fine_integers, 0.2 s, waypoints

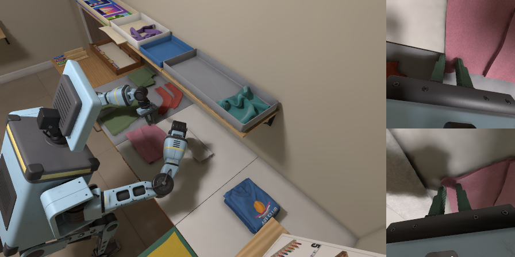R 642 -99 777, 1 31 -95, -100 1 0, 22. L 633 122 777, 1 -31 -95, -100 0 -1, 22. Base. Camera 194 -767 1831, 44 49 -75, 77 -64 3
64151,-9867,77713,-20431,20556,3197,2211,63339,12168,77739,20531,-20506,3373,2175,0,0,0

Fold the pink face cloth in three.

63856,-9834,77313,-20538,20547,3325,1625,63144,12187,77340,20442,-20503,3233,1589,56,-1,0
